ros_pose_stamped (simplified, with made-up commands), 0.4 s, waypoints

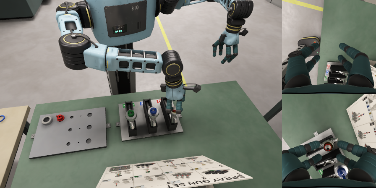R 527 65 162, 18 20 -96, 75 -66 0, 35, tips 19 -26 110, 19 25 109, -19 25 110, -19 -25 110. L 381 401 215, 9 -2 -100, 99 -9 9, 49, tips 19 33 131, 19 -33 131, -19 -33 131, -19 33 131. Base. Camera 830 -237 715, -59 26 -77, 40 92 1
right_pose: {position: {x: 0.5274, y: 0.0645, z: 0.1624}, orientation: {x: -0.903, y: -0.407, z: -0.124, w: 0.055}}
right_gripper: {position: 0.0345}
right_thumb: {thumb_x: 0.0186, thumb_y: -0.0257, thumb_z: 0.1099}
right_index: {index_x: 0.0186, index_y: 0.0251, index_z: 0.1093}
right_middle: {middle_x: -0.0186, middle_y: 0.0254, middle_z: 0.1099}
right_ring: {ring_x: -0.0186, ring_y: -0.0254, ring_z: 0.1097}
left_pose: {position: {x: 0.3806, y: 0.4014, z: 0.2150}, orientation: {x: 0.738, y: 0.673, z: 0.027, w: 0.035}}
left_gripper: {position: 0.0492}
left_thumb: {thumb_x: 0.0185, thumb_y: 0.0328, thumb_z: 0.1308}
left_index: {index_x: 0.0186, index_y: -0.0327, index_z: 0.1309}
left_middle: {middle_x: -0.0186, middle_y: -0.0326, middle_z: 0.1308}
left_ring: {ring_x: -0.0186, ring_y: 0.0327, ring_z: 0.1312}
base: {forward: 0.0000, left: 0.0000, turn_left: 0.000}

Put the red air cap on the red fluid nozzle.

right_pose: {position: {x: 0.4587, y: -0.0700, z: 0.1730}, orientation: {x: -0.886, y: -0.441, z: -0.125, w: 0.063}}
right_gripper: {position: 0.0346}
right_thumb: {thumb_x: 0.0185, thumb_y: -0.0262, thumb_z: 0.1100}
right_middle: {middle_x: -0.0186, middle_y: 0.0256, middle_z: 0.1099}
right_ring: {ring_x: -0.0186, ring_y: -0.0256, ring_z: 0.1097}
left_pose: {position: {x: 0.3804, y: 0.4003, z: 0.2158}, orientation: {x: 0.738, y: 0.673, z: 0.028, w: 0.035}}
left_gripper: {position: 0.0494}
left_thumb: {thumb_x: 0.0185, thumb_y: 0.0334, thumb_z: 0.1309}
left_index: {index_x: 0.0186, index_y: -0.0337, index_z: 0.1310}
left_middle: {middle_x: -0.0186, middle_y: -0.0334, middle_z: 0.1308}
left_ring: {ring_x: -0.0186, ring_y: 0.0328, ring_z: 0.1312}
